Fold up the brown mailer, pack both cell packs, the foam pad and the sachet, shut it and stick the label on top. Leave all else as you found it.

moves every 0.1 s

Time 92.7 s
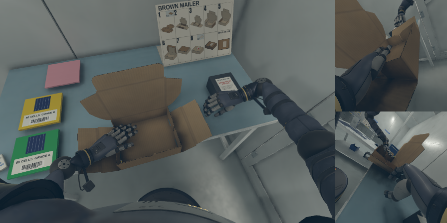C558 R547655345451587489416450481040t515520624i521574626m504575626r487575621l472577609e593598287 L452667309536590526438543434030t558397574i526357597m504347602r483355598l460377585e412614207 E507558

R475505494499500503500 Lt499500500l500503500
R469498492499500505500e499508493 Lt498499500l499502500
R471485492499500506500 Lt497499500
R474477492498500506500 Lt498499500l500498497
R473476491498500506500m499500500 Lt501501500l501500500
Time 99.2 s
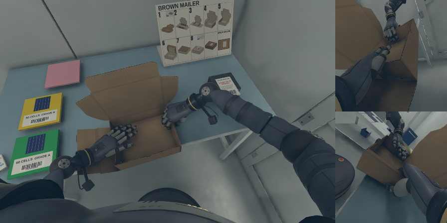C558 R503660332482598495405481473004t516540622i520559624m504560623r487561621l473569609e585602288 L452667308536590522439541433029t555396574i526357597m504347602r483355598l460378585e412614208 E507558

R499497501 Ll500500501
R499496501r500497499
R500496501i500489496r501497499
R500497501t502528486
hold
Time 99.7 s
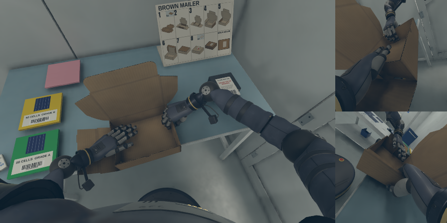C558 R503659332482598495405482473004t516540622i521558624m505560623r488560621l473569609e586602288 L452667308537590522439541433029t555396574i526357597m504347602r483355598l460377585e412614208 E507558

Rr500497499
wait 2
R500502502 Lt500501501
R500506502t501527487
R501509502
R501510501m500494497l500497500
R500508500 Lt500500499
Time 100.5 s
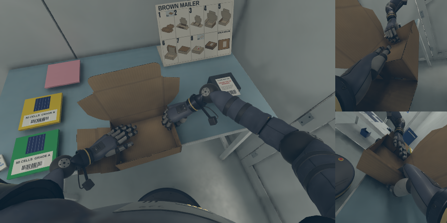C558 R504663333481598495406481474004t516540622i521559624m505560623r488561621l473568609e585603287 L452667308537591522439541432029t554396575i526357597m504347602r483355598l460377585e412614208 E507558

Rl500497500
Rt501526487r500496498 Lt502500500
Lt504501501
Rl500498500 Lt502501500
Rm500493496 Ll500500499
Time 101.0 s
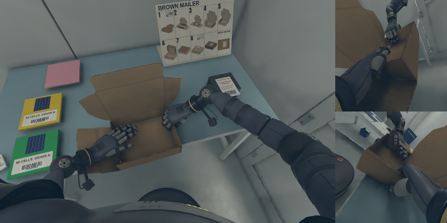C558 R504664333481598495406480474004t516540622i521559624m505560623r487561621l473566609e584604287 L452667308536591522438541433030t558397574i526357597m504347602r483355598l460377585e411614208 E507558

Lt499500500
Rl501498499 Lt497499501
R499500501500501498500i499489496e502496503 Lt498499501
R498500500501501494500 Lt499500500l500500501
R498500500502501492500t501525488l499500500 Lt501501500
